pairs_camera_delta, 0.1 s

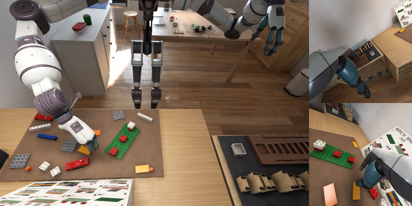R -295 190 697, -6 66 75, 77 50 -39, 20, tips 21 30 153, 23 86 155, 9 54 93. L 531 -292 755, -6 67 74, -6 -75 66, 119, tips 21 13 152, 30 -130 154, 6 -130 154. Base. Camera 748, 6 -67 -74

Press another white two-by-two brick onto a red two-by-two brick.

R: position x=-43 y=+26 z=-21 rotation rx=-0.7 ry=+1.9 rz=+2.3 grip=+1 thumb thumb_x=+0 thumb_y=+0 thumb_z=+0 index index_x=+0 index_y=+0 index_z=+0 middle middle_x=-1 middle_y=+0 middle_z=+0 | L: position x=+0 y=+0 z=+0 rotation rx=+0.1 ry=+0.0 rz=+0.0 | base forward=+0 left=+0 turn_left=+0.0
